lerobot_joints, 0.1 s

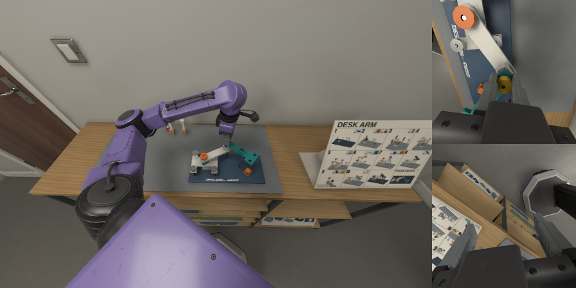R joints 160 73 46 117 68 131 -93, 391 -335 301, 0 0 -100, -99 10 0, 94. L joints 70 54 119 113 -45 -136 -147, 461 219 158, -1 0 -100, 96 30 -1, 23. Torso joints 710. Base. Head 34 52. Camera 113 42 619, 52 34 -78, 56 -83 0
{"right_j1.pos": 159.9, "right_j2.pos": 73.3, "right_j3.pos": 46.0, "right_j4.pos": 116.6, "right_j5.pos": 68.0, "right_j6.pos": 131.3, "right_j7.pos": -92.6, "right_grip.pos": 100, "left_j1.pos": 70.1, "left_j2.pos": 54.1, "left_j3.pos": 119.5, "left_j4.pos": 113.1, "left_j5.pos": -44.5, "left_j6.pos": -135.8, "left_j7.pos": -146.7, "left_grip.pos": 25, "t1.pos": 709.8, "forward.pos": 0.0, "left.pos": 0.0, "turn_left.pos": 0.0, "pan.pos": 33.8, "tilt.pos": 51.6}

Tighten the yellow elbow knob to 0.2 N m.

{"right_j1.pos": 159.9, "right_j2.pos": 73.3, "right_j3.pos": 46.0, "right_j4.pos": 116.6, "right_j5.pos": 68.0, "right_j6.pos": 131.3, "right_j7.pos": -92.6, "right_grip.pos": 100, "left_j1.pos": 70.0, "left_j2.pos": 54.1, "left_j3.pos": 119.6, "left_j4.pos": 113.2, "left_j5.pos": -44.7, "left_j6.pos": -135.8, "left_j7.pos": -147.1, "left_grip.pos": 0, "t1.pos": 709.8, "forward.pos": 0.0, "left.pos": 0.0, "turn_left.pos": 0.0, "pan.pos": 33.7, "tilt.pos": 51.6}
